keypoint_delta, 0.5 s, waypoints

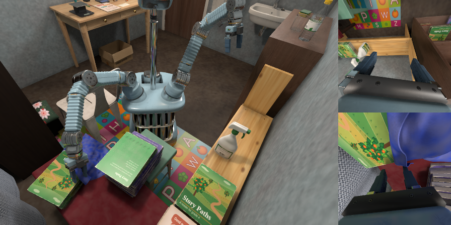R -396 920 363, 7 87 -50, 62 35 70, 45. L 410 466 967, 21 94 -27, 79 0 61, 94. Camera 1476, 5 73 68, 100 -7 0

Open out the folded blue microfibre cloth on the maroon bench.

R482435515498515518498507521 L500500500
